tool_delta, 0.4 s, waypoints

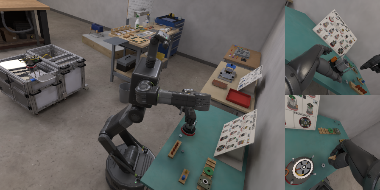R 471 874 983, 2 100 -4, 23 -4 -97, 4, tips 15 33 124, 15 60 126, 6 44 74, -10 41 66, -22 39 60. L 510 937 1159, -2 9 -100, -100 0 2, 96, tips 15 12 123, 21 -106 124, 4 -106 125, -13 -107 122, -28 -104 102. Base. Camera 1840, 8 56 82, 99 -14 0

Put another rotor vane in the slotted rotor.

R431560530503497567501t500500500i500500500m500500500r500500500l500500500 L500500500500499500500 B500500500
